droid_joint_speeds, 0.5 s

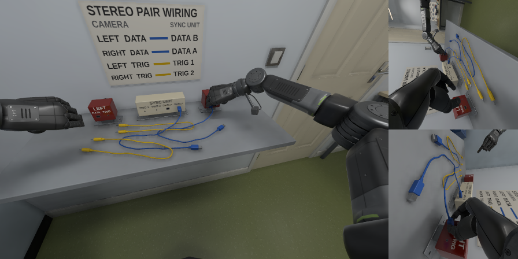R joints 103 50 -98 73 134 -46 -105, 660 -245 56, 68 10 -73, -11 99 4, 2, tips 15 35 124, 16 60 126, 7 45 63, -10 43 56, -22 42 51. L joints 87 69 -59 114 98 -56 -60, 513 235 133, 71 0 -70, -1 100 -1, 10, tips 15 -29 124, 15 -65 125, 6 -44 74, -10 -40 66, -22 -39 60. Torso joints 230. Base. Camera 128 -21 396, 73 -20 -65, -24 -97 3

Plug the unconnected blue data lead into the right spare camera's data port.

[0.00, 0.00, 0.00, 0.01, 0.00, 0.00, 0.00, 0.89, -0.001, -0.048, 0.014, -0.007, 0.051, 0.014, 0.000, 0.000, 0.004, 0.000, -0.002, 0.002, -0.001, -0.002, 0.002, 0.00, 0.00, 0.00, 0.00, 0.00, 0.00, 0.00, 0.89, 0.000, 0.000, 0.000, 0.000, 0.000, 0.000, 0.000, 0.000, 0.000, 0.000, 0.000, 0.000, 0.000, 0.000, 0.000, 0.000, 0.000, 0.000, 0.000]
